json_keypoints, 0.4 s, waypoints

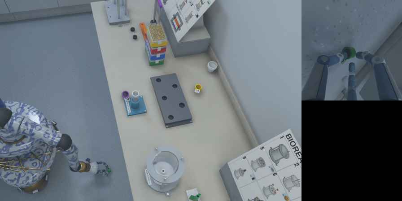R 562 -44 45, 73 17 -67, 65 15 74, 26, tips 0 -21 147, 18 10 147, -18 11 147. Base. Camera 800 -630 2013, 2 52 -85, 100 6 6
{"arm": {"points": [475.5, -63.8, 125.7, 547.4, -47.2, 28.3, 577.5, -40.4, 62.6], "thumb": [0.0, -21.4, 146.8], "index": [17.9, 10.2, 147.0], "middle": [-18.1, 11.0, 146.7]}, "base": [0.0, 0.0, 0.000]}

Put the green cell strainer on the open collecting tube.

{"arm": {"points": [490.5, -60.0, 118.3, 564.6, -43.3, 23.3, 590.6, -37.5, 52.9], "thumb": [0.0, -17.4, 146.8], "index": [13.9, 7.7, 147.0], "middle": [-15.1, 8.5, 146.7]}}
